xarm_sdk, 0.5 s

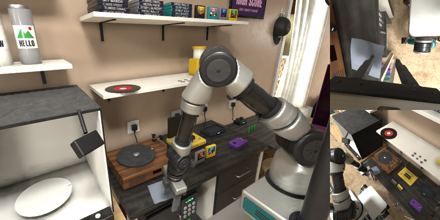R 354 260 784, 24 -4 -97, -96 16 -24, 72. Camera -191 645 1451, 78 -52 -34, -55 -83 -1
arm.set_servo_cartesian([354.4, 260.3, 784.2, -166.0, -0.1, -99.6])
arm.set_gripper_position(477)

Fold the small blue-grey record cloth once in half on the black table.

arm.set_servo_cartesian([354.4, 260.4, 781.3, -166.0, -0.1, -99.6])
